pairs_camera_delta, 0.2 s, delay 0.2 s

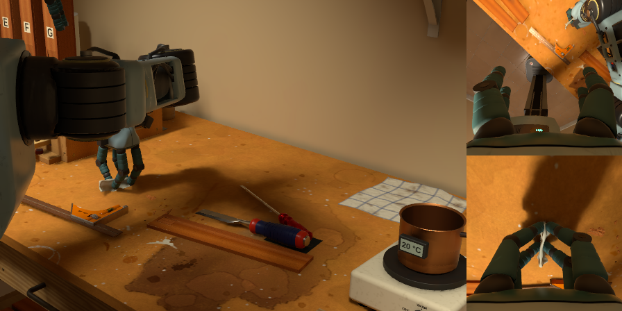R -239 52 1534, -1 93 36, 75 24 -62, 0, tips 18 -6 132, 19 10 132, -19 3 131, -19 -12 131. L -372 -237 1277, -1 94 35, 100 -1 5, 112, tips 19 66 131, 19 -66 131, -19 -66 131, -19 66 131. Camera 1496, 1 -93 -36

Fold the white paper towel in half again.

R: position x=+0 y=-2 z=-1 grip=+1 thumb thumb_x=+0 thumb_y=+24 thumb_z=-15 index index_x=+0 index_y=-34 index_z=-22 middle middle_x=+0 middle_y=-29 middle_z=-21 ring ring_x=+0 ring_y=+32 ring_z=-20 | L: position x=-1 y=+0 z=+0 rotation rx=+0.1 ry=+0.0 rz=-0.1
